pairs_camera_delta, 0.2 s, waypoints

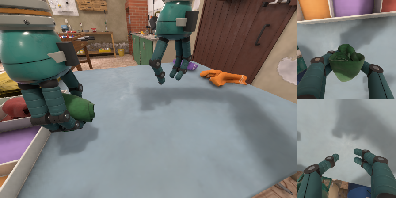R 56 -63 287, 0 83 56, 79 -34 51, 36, tips 0 -27 145, 12 26 147, -12 26 146. L -149 35 213, -1 83 56, -16 -56 81, 16, tips 0 17 146, 12 -16 147, -12 -16 147. Base. Head -17 34. Camera 234, 0 -82 -57

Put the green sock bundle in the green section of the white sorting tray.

R: position x=+0 y=+0 z=+0 grip=-1 thumb thumb_x=+0 thumb_y=+0 thumb_z=+0 index index_x=+0 index_y=+0 index_z=+0 middle middle_x=+0 middle_y=+0 middle_z=+0 | L: position x=-1 y=+0 z=+0 grip=-4 thumb thumb_x=+0 thumb_y=-2 thumb_z=+0 index index_x=+0 index_y=+2 index_z=-1 middle middle_x=+0 middle_y=+3 middle_z=-1 | base forward=+5 left=+4 turn_left=+0.0 | head pan=+0.1 tilt=-0.2
